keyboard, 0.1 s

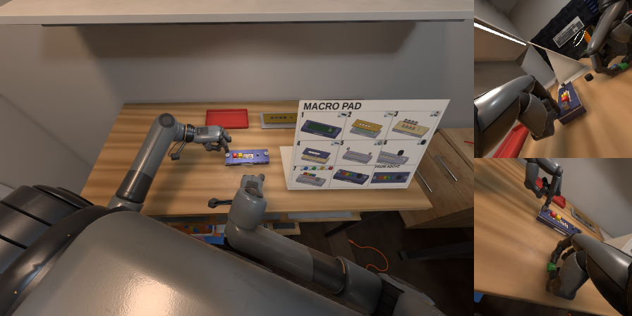R 32 592 243, 0 100 0, 22 0 98, 3, tips 17 31 108, 25 57 108, 6 45 64, -14 43 56. L -41 556 417, 53 85 6, -84 53 -10, 0, tips 23 -44 81, 23 -47 124, 6 -44 75, -13 -41 67. Head 22 56. Camera 595, 0 83 56, 100 0 0

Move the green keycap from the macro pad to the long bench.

R> f1 x3
